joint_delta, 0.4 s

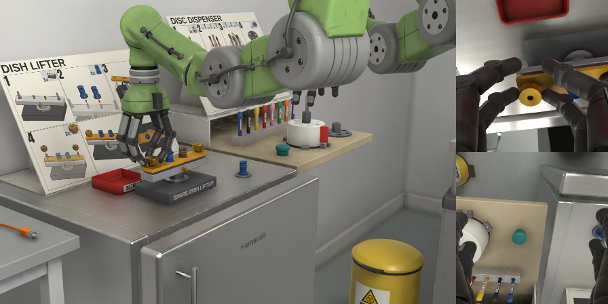R joints 36 -40 94 64 106 164 -20, 354 -394 173, 0 0 -100, 0 100 0, 126, tips 18 -74 147, 18 74 147, -18 74 147, -18 -74 147. L joints -21 8 52 47 129 136 -135, 539 23 91, 0 0 -100, -27 -96 0, 19, tips 18 17 146, 18 -18 146, -18 -21 147, -18 19 146. Torso joints 774. Base. Camera -213 927 422, 51 -82 -27, -85 -53 1

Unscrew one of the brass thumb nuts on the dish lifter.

L500501500500500500500489t500494500i500506500m500501499r500500500 B500500500
